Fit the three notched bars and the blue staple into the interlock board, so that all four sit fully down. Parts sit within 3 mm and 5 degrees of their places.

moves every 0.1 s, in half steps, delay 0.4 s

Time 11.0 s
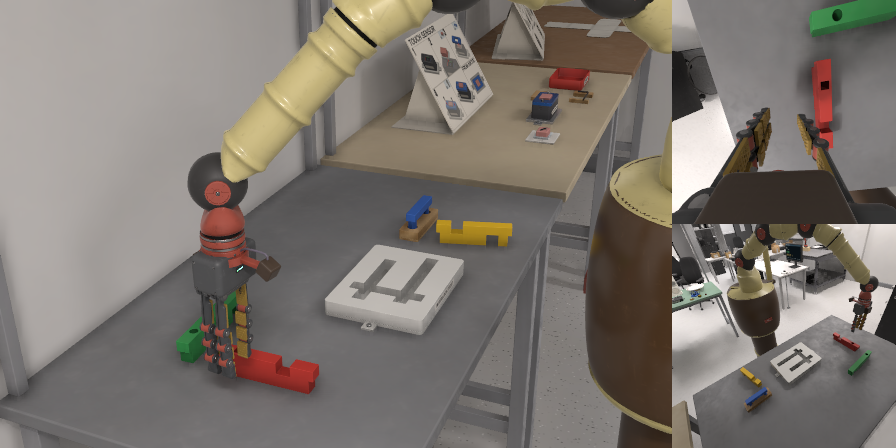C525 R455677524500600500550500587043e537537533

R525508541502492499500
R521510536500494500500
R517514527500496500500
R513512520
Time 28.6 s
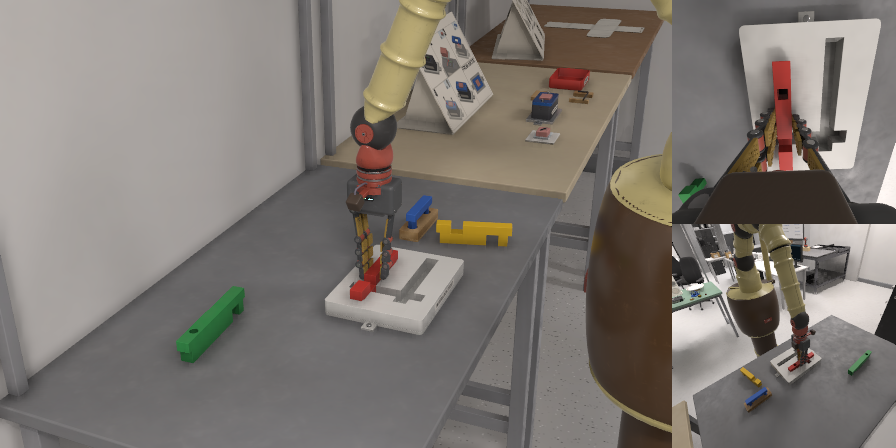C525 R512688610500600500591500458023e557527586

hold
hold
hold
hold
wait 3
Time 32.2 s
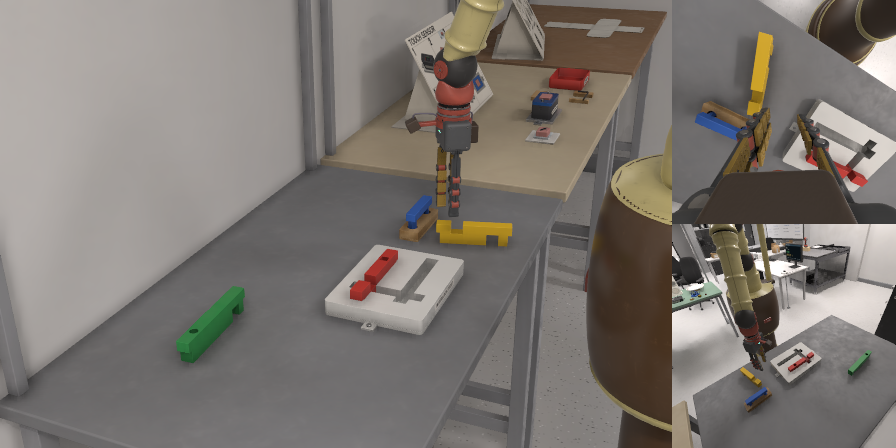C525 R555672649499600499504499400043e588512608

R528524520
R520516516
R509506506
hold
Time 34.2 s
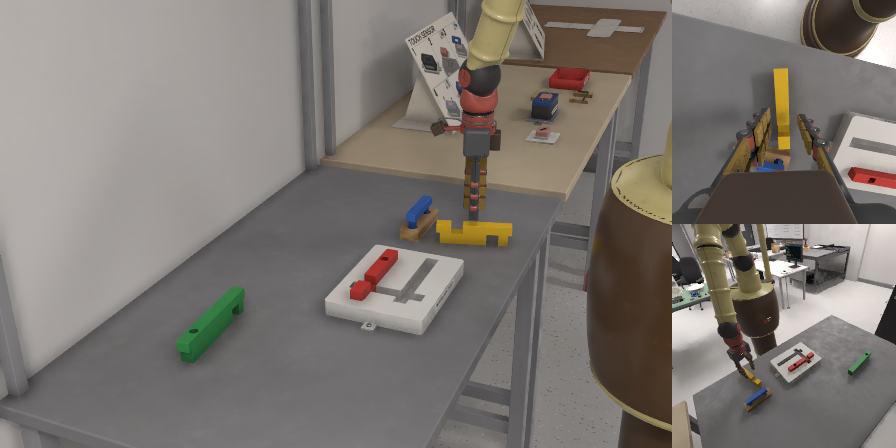C525 R566680660500600500483500402043e593518616

R502518499
R503524501
R503528501
R502526499
R502518499
R502512499501502502500
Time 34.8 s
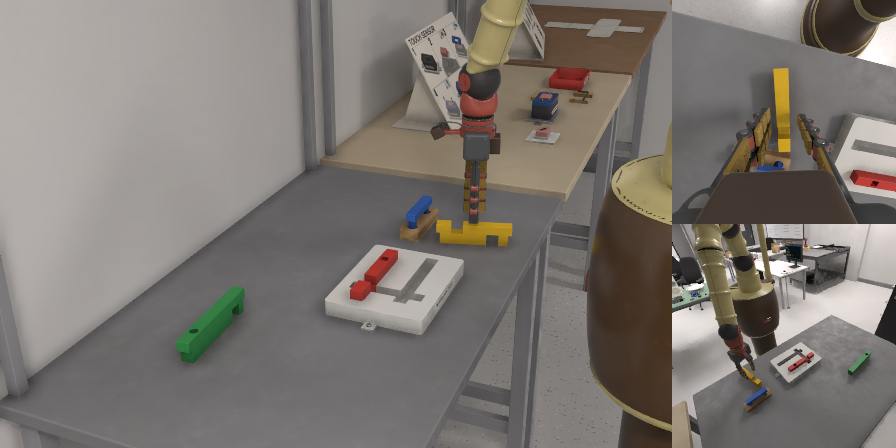C525 R566683660500600500483500402043e592520617

R502504499
R501500497500500500500
hold
R501496497
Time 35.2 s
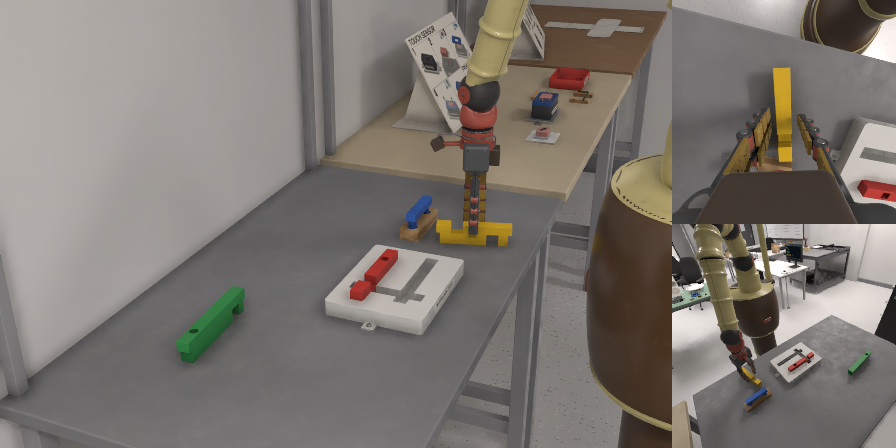C525 R567689661500600500482500402043e591526620

hold
hold
hold
hold
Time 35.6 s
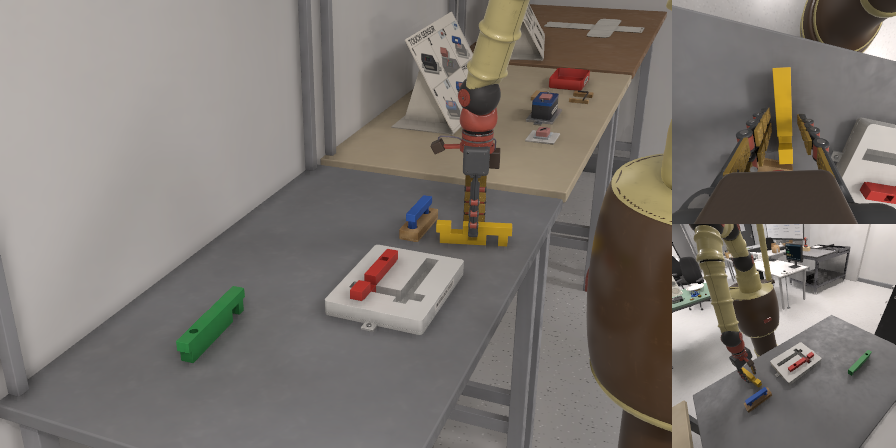C525 R567690661499600500482500402043e591526620

hold
R501496497500500500460
R501496497500500500460
R501496497501500502460
hold
R502496499500500500500
R502496499500500500461
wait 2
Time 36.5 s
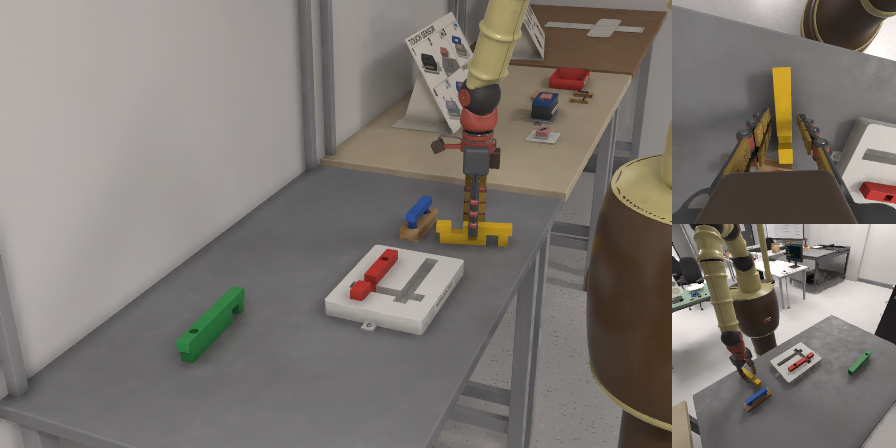C525 R567690661499600500482500402042e591526620

Re488504510
hold
hold
hold
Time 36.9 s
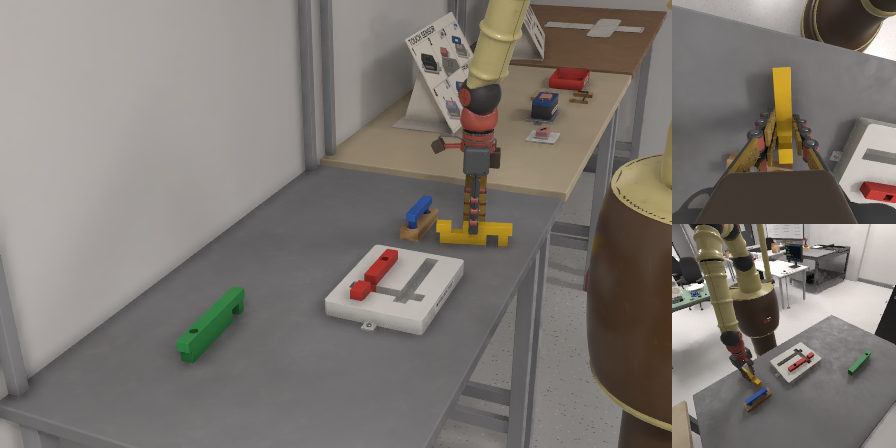C525 R567690661499600500482500402023e591526620

hold
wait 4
R501490497
R501480497
R501468497
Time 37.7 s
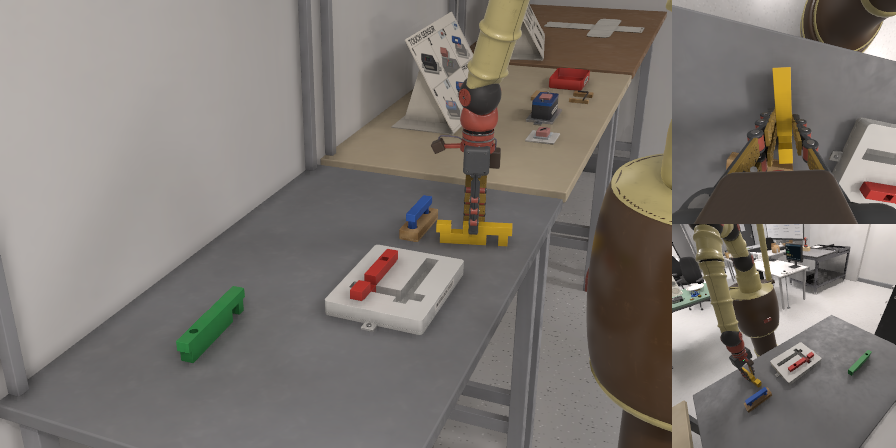C525 R567690661499600500482500402023e591526621

R501462497
R502458499
R502460496
R499460496
R497462495499498498500
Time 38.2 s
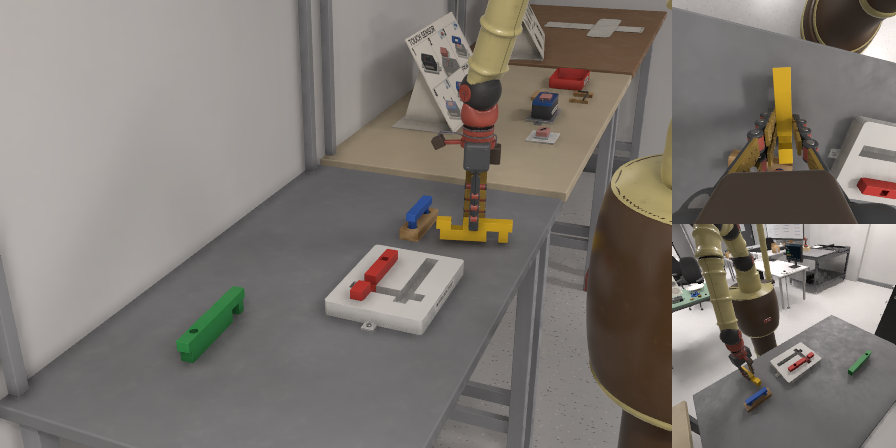C525 R567687660499600500482500402023e592523619

R492464488499484498500
R488468482500470500500
R485472477500464500500
R483476473500462500500
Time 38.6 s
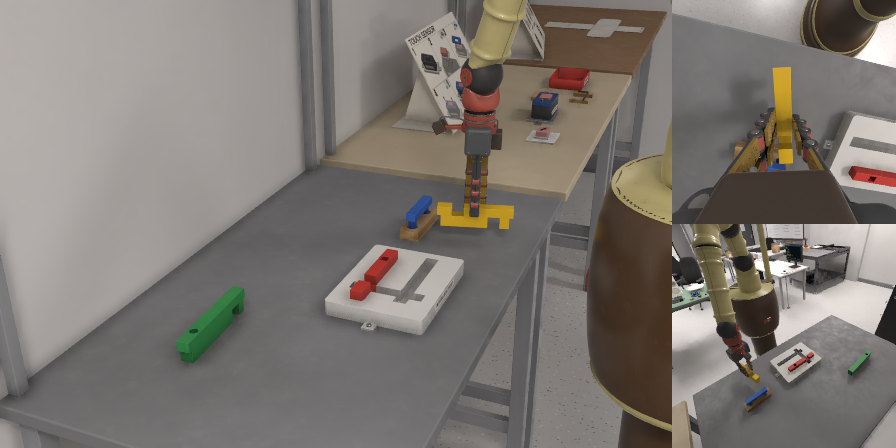C525 R567678660499600500482500402023e594516615

R480482470500462500500
R479484471500464500500
R479486471498464501500
R480488470498464501500
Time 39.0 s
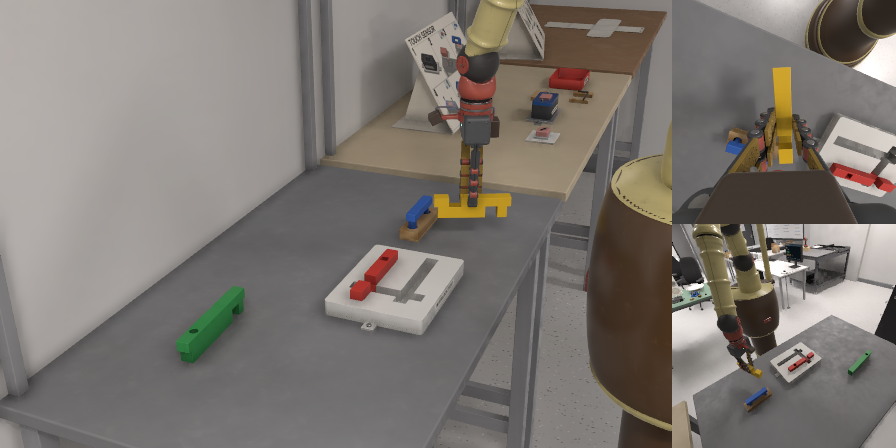C525 R564672658499600500500500400023e593512612

R480490470500464500500
R480490470500462500500
R478490469498462501500
R478492469498464501500
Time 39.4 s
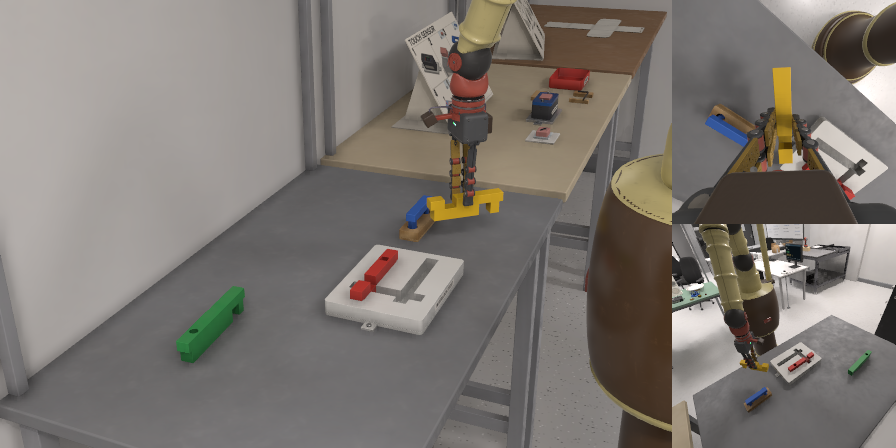C525 R559669652500600500528500404023e591509608

R479494471500464500500
R479494471500464500500
R478494469500464500500
R478494469500462500500
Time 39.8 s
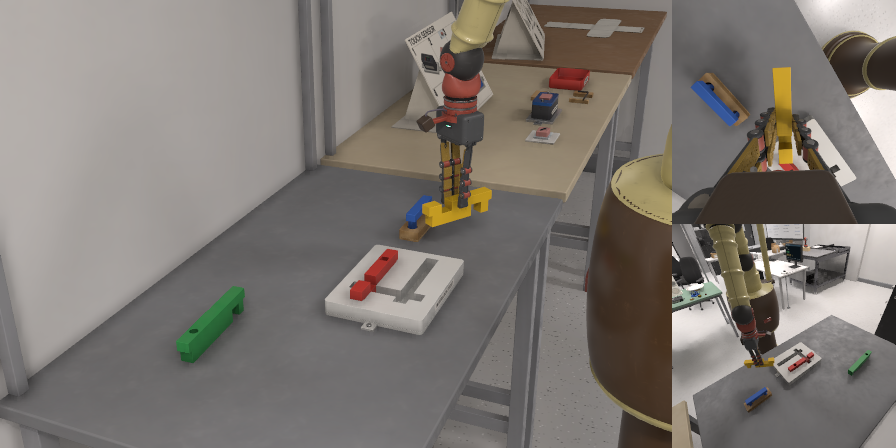C525 R554668645500600499557500418023e588508603

R478494469501462502500
R478494469499464503500
R479496468498464501500
R480496470500464500500
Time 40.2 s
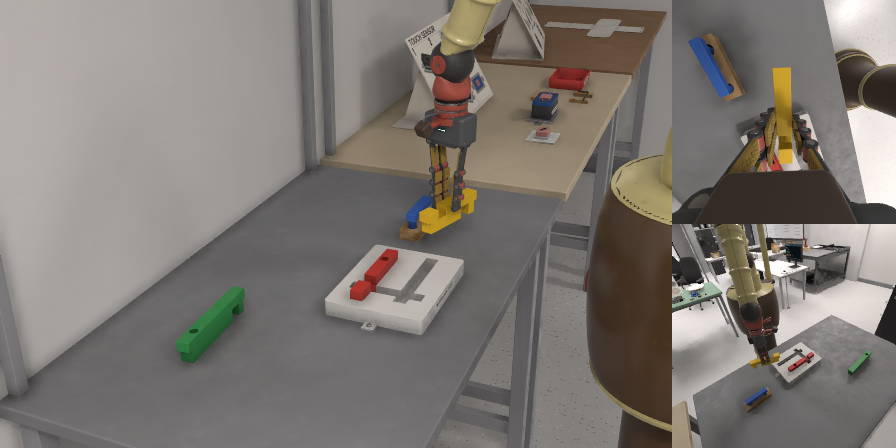C525 R549668640500600499575499434023e585507600

R479496471500464500500
R479496471500462500500
R479496471500462500500
R478496469498464501500
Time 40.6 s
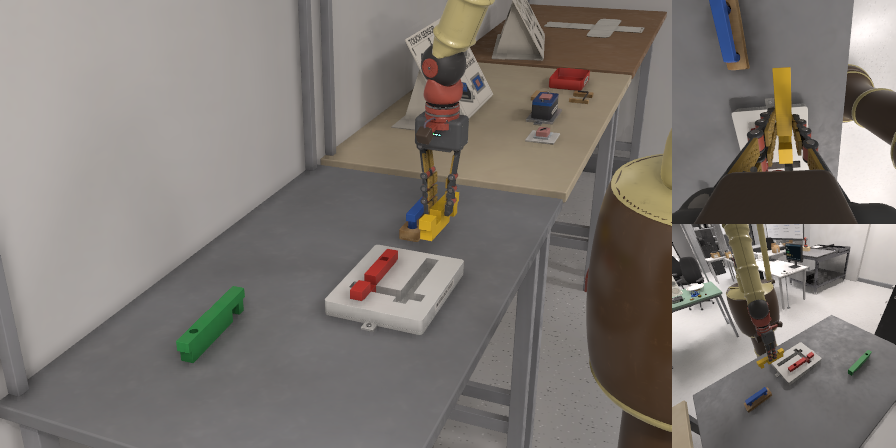C525 R543667632500600499592500461023e581507596

R479496471498464501500
R480498470500464500500
R480498470500464500500
R479498471500462500500
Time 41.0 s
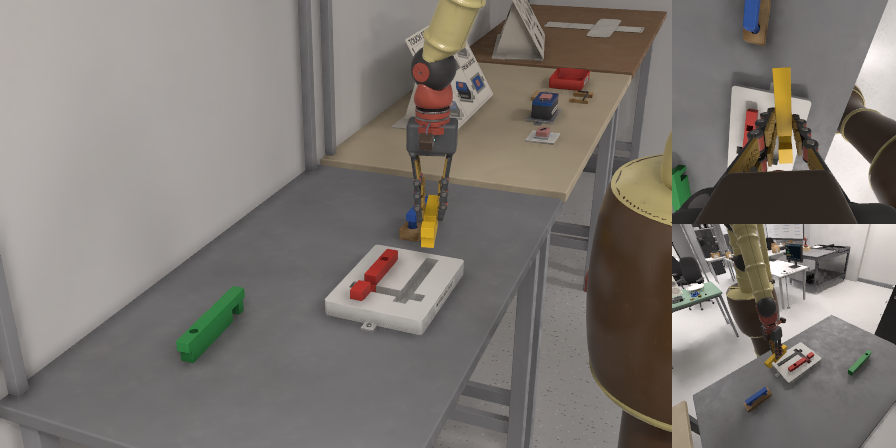C525 R539667627500600500599500485023e579506593

R479498471498462501500
R480498470498464501500
R480498470501464502500
R479498471501464502500
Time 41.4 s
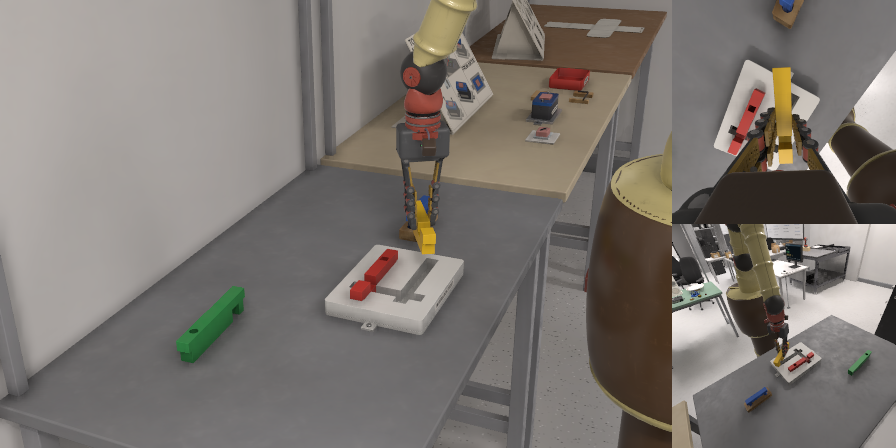C525 R534667620501600499599499512023e576507589

R480498470498464501500
R481500472498462501500
R481500472500462500500
R481500472500464500500
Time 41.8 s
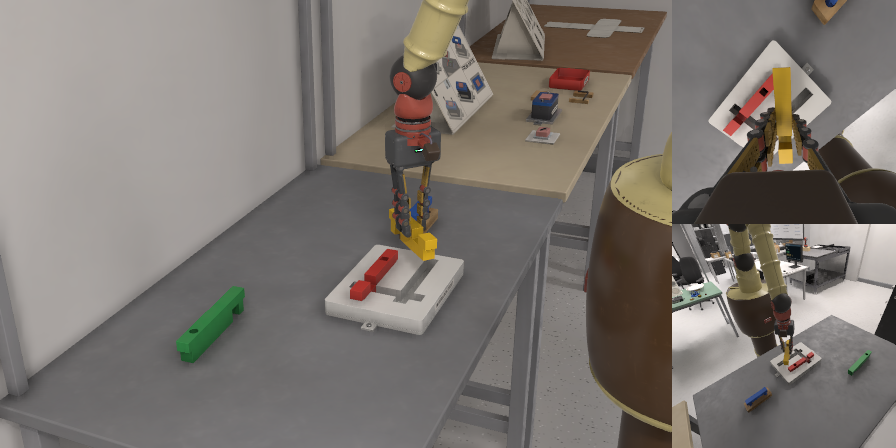C525 R528668613501600500590500543023e572507584

R481502472500464500500
R481504472498464501500
R483506473498464501500
R484510475500464500500
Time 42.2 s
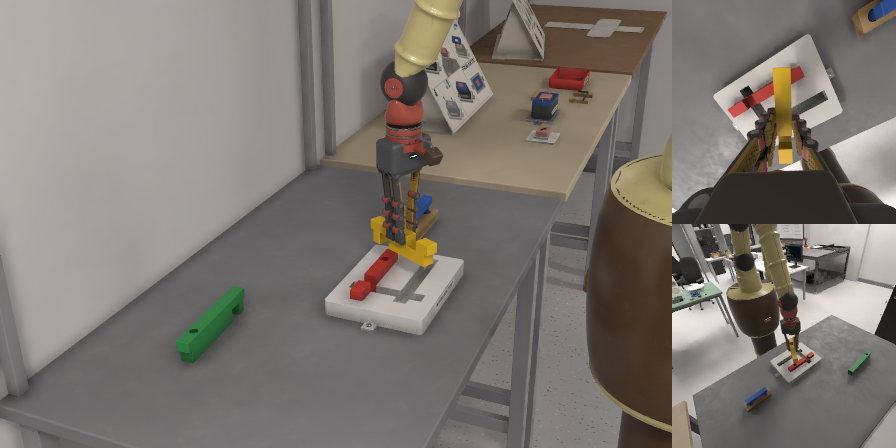C525 R524668607501600500577500564023e570508582

R489518476500470500500
R492522477499480503500
R494518483499490503500
R498510489
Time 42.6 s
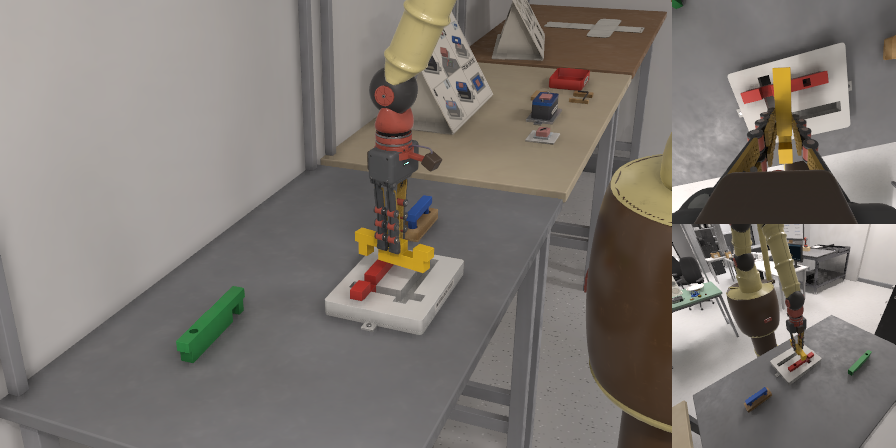C525 R519670600501600500554500584023e566510578

R499504496
R502498499500500500500
hold
hold
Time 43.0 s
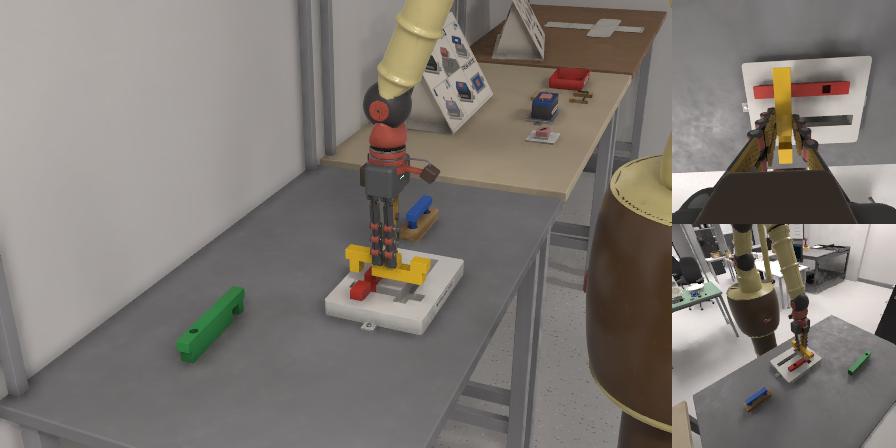C525 R517675596501600500543500590023e563513576

hold
hold
R504496502
R505496504
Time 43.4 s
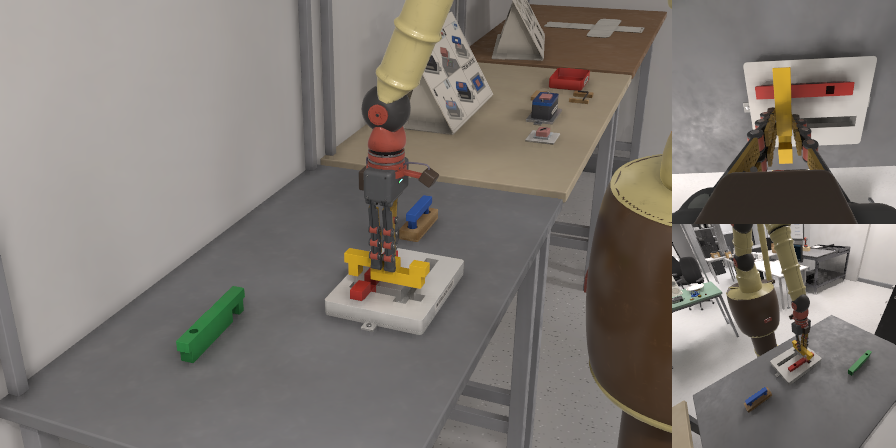C525 R516676595501600500542500591023e562513576

hold
hold
hold
hold
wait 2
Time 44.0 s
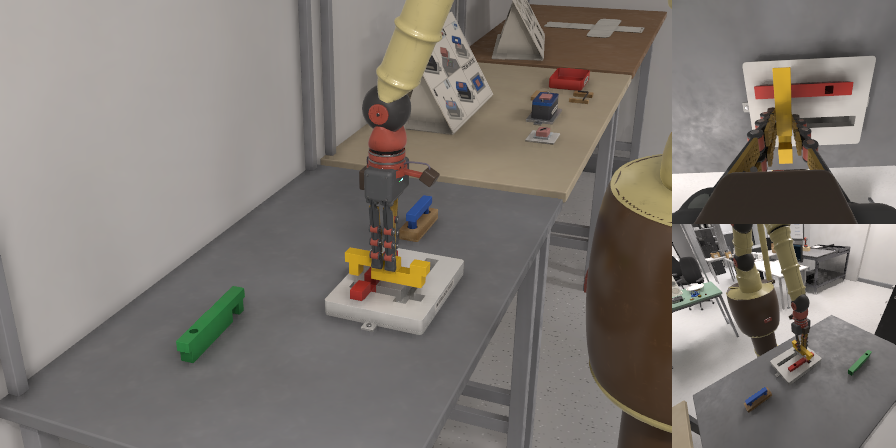C525 R517676596501600500542500591023e563513576

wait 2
R501500502
R501504502
R503506501
R504506502
R504508502
R503510501
R504512499
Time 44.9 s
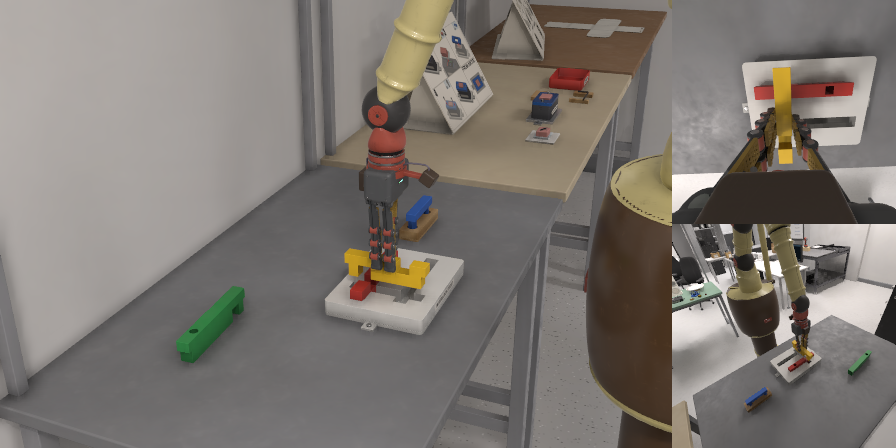C525 R516676596501600500542500591023e562514576

R503510501
R501506502
R501504502
hold
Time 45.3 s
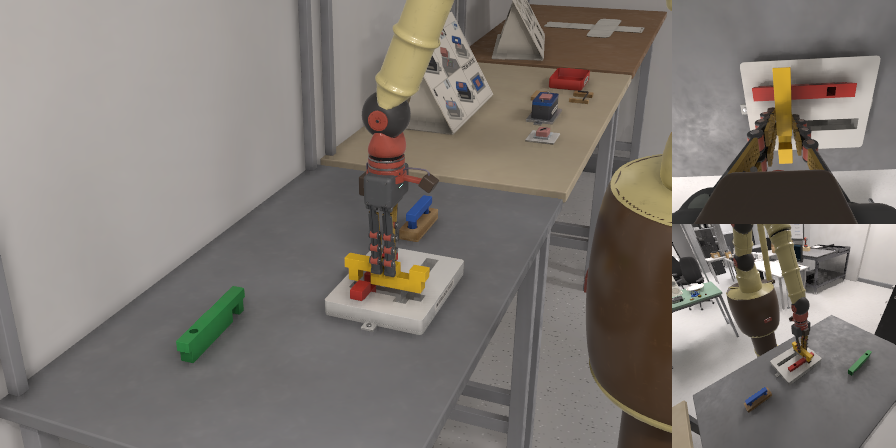C525 R516679596501600500543500591023e561517577

hold
hold
hold
hold
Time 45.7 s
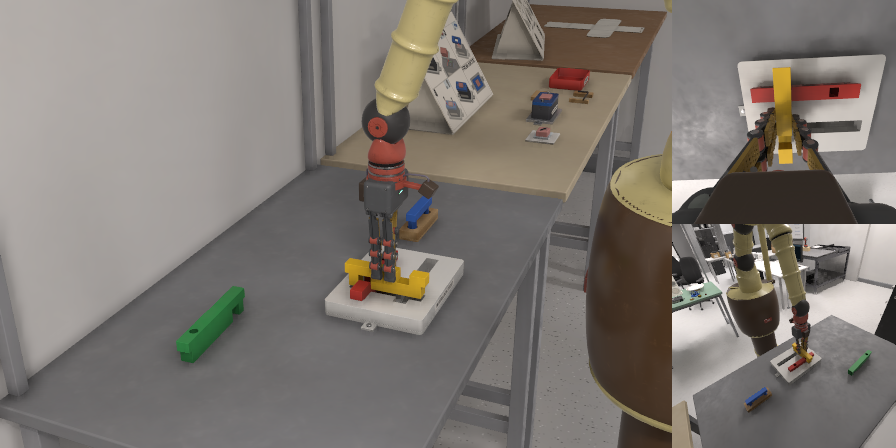C525 R516682596501600500542500591023e560518578

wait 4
R503498501
R503502501
R503504501
R503504501
R503504501
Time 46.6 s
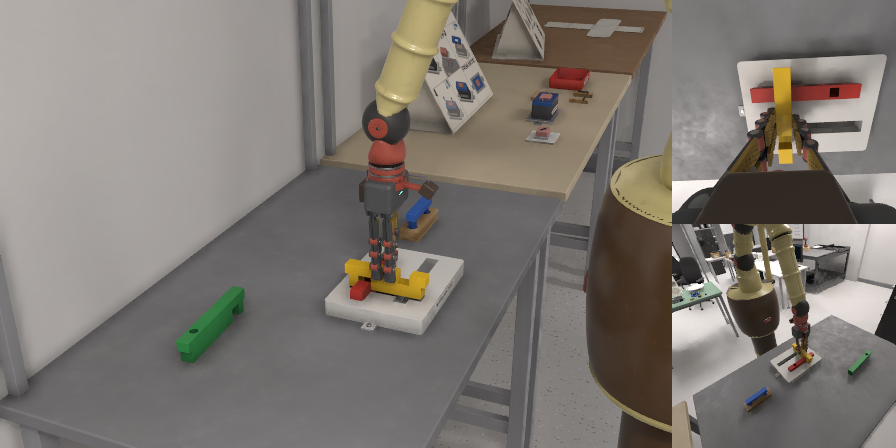C525 R516682596501600500542500591023e560518578

R503504501
R503502501
hold
hold
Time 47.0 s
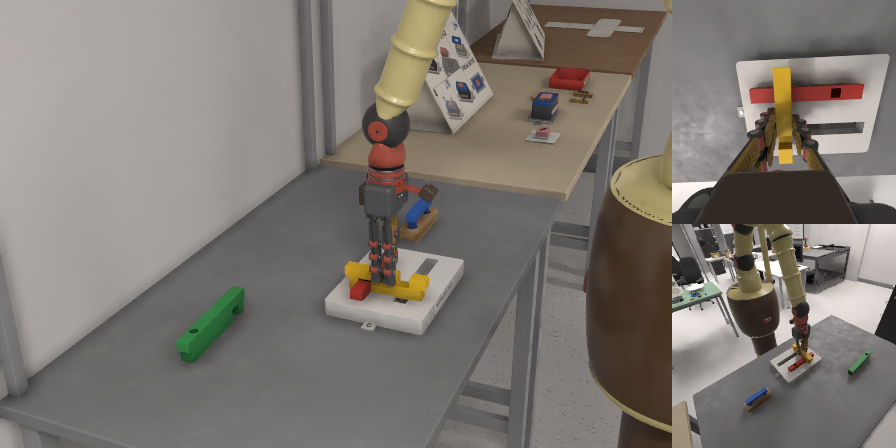C525 R516683596501600500543500591023e559519578

hold
R503500501
R504506499
R503510501
R503510501
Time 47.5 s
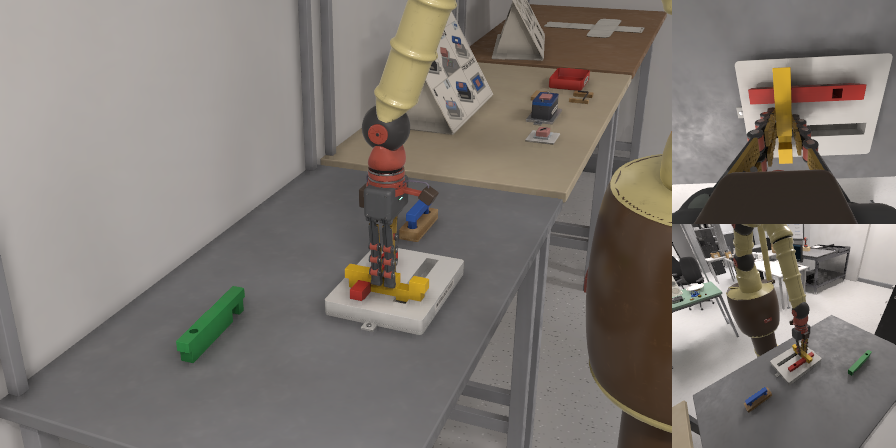C525 R516684596501600500542500591023e559520578

R503508501
R503508501
R503506501
R503504501
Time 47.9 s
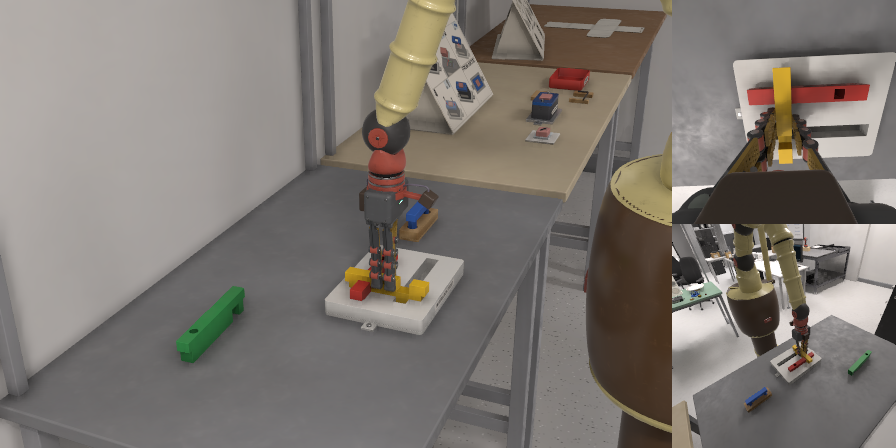C525 R516686596501600500543500591023e558521578

R503502501
hold
hold
hold
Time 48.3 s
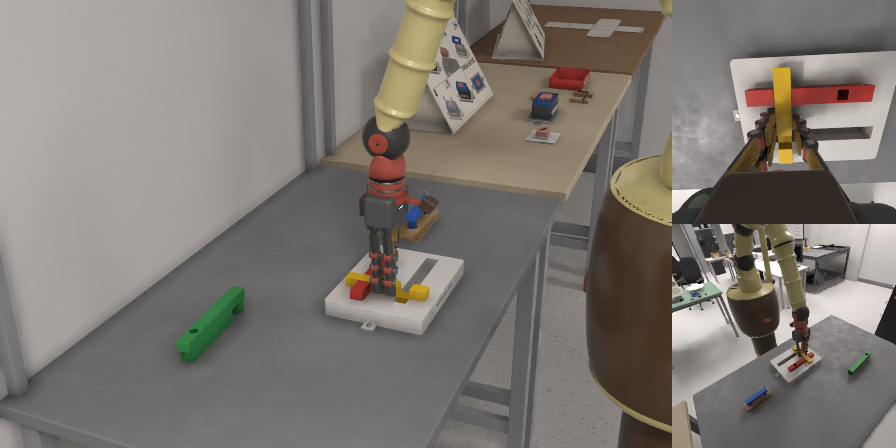C525 R516688596501600500543500591023e557523579

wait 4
R501500502
R501498502500500500520
hold
Re492500505
hold
R503496501
